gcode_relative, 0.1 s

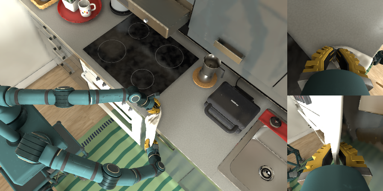R 551 -458 706, 52 77 -36, 83 -56 1, 0. L 664 -387 919, 44 -53 -73, -77 -64 0, 6. Camera 170 -710 2226, 34 30 -89, 71 -71 3

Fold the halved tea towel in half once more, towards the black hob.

T1 G91 G1 X0.0 Y0.0 Z0.0 A0.0 B0.0 C0.0 S0.0
T2 G91 G1 X0.0 Y0.0 Z0.0 A0.0 B0.0 C0.0 S6.9
